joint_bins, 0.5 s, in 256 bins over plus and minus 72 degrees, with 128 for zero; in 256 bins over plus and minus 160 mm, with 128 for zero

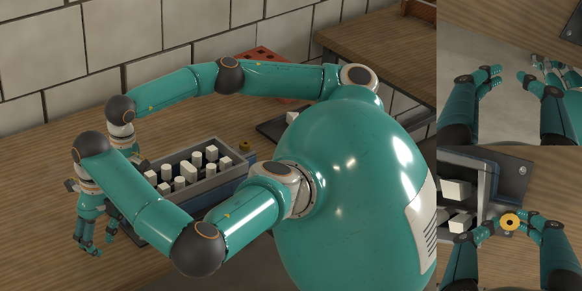R joints 127 0 -78 45 -79 91 170, 466 212 942, 0 0 -100, 15 99 0, 26, tips 0 -23 146, 12 20 147, -12 20 147. L joints 115 121 -79 116 -69 98 -77, 347 459 1029, -1 0 -100, -15 -99 0, 24, tips 0 21 146, 12 -20 146, -12 -20 147. Torso joints 415. Base. Camera -391 1312 2059, 39 -72 -58, -87 -49 2

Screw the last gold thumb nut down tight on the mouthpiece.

127 128 129 129 126 128 83 75 128 119 130 128 135 129 128 136 129 128 128 128 128 128 128 128 48 128 128 128 128 128 128 128 128 128 128 128 128 128
